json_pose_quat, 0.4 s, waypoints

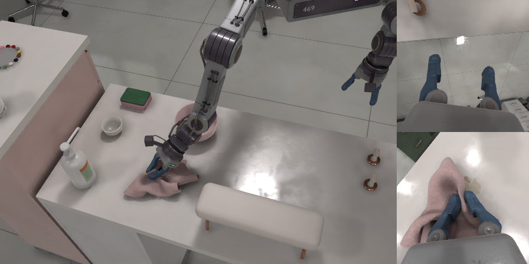R 351 -632 783, 22 -74 -63, -96 -28 0, 5. L 312 0 924, -1 -18 -98, -74 -66 13, 72. Base. Camera 1022 -512 1804, -61 3 -79, 17 98 -9
{"right": {"position": [0.351, -0.632, 0.783], "rotation": [0.256, 0.723, -0.541, 0.346], "gripper": 0.005}, "left": {"position": [0.312, 0.000, 0.924], "rotation": [0.084, 0.911, -0.402, 0.034], "gripper": 0.072}, "base": [0.000, 0.000, 0.000]}

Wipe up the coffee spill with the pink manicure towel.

{"right": {"position": [0.337, -0.686, 0.783], "rotation": [0.268, 0.702, -0.567, 0.336], "gripper": 0.000}}
